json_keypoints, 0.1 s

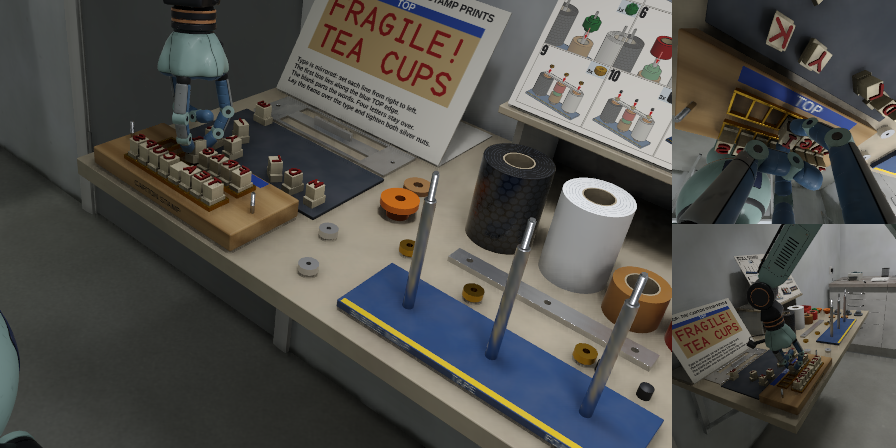R 388 51 66, -14 -18 -97, 2 -98 18, 26, tips 0 28 102, 15 8 147, -16 8 147. Base. Camera -232 -695 589, 66 50 -56, 66 -74 11
{"arm": {"points": [404.9, 73.3, 183.0, 387.1, 74.1, 62.1, 388.2, 28.5, 70.5], "thumb": [0.0, 28.5, 102.3], "index": [15.5, 7.8, 147.2], "middle": [-16.1, 7.8, 146.9]}, "base": [0.0, 0.0, 0.000]}

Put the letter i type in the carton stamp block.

{"arm": {"points": [406.8, 74.5, 183.0, 389.1, 68.0, 63.4, 389.9, 37.0, 69.1], "thumb": [0.0, 28.4, 102.3], "index": [5.1, 6.2, 143.0], "middle": [-6.2, 6.4, 142.8]}}
